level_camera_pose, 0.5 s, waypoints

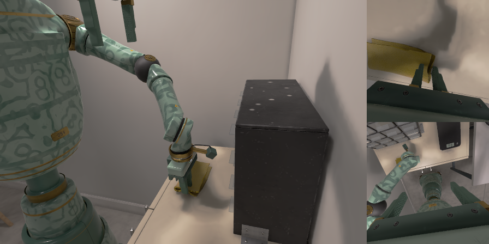R -137 1 469, 0 100 0, -31 0 -95, 110. L -24 447 546, 4 99 11, -39 11 -91, 22. Camera 474, -3 38 92, 100 8 0
R466500367500600500469500405110 L494612387504599511461511409022

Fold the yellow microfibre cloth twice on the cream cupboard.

L493611385504599511461511409035
